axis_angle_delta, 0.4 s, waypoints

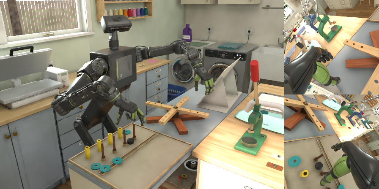R 445 -400 120, 0 0 -100, 84 55 0, 96, tips 15 -13 123, 24 106 124, 6 106 126, -10 41 66, -21 39 60. L 600 91 154, 0 0 -100, -94 35 0, 65, tips 15 -7 125, 21 -86 125, 4 -86 126, -12 -87 122, -27 -89 109. Base. Camera 1088 -1209 663, -54 76 -36, 82 57 -2

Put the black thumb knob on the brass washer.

right position: 0.0 -0.1 -0.6; gripper: 7.1; thumb: 0.0 1.6 0.1; index: 0.0 -2.1 0.1; middle: 0.0 -1.8 0.0; little: 0.1 0.0 -0.1
left position: 0.0 0.0 0.0; rotation: -0.06 -0.12 -0.99 0.4; gripper: 6.5; thumb: 0.0 0.0 0.0; index: 0.0 0.0 0.0; middle: 0.0 -0.1 -0.1; ring: 0.0 0.0 0.0; little: -0.1 0.0 0.0
base: 0.0 0.0 0.0
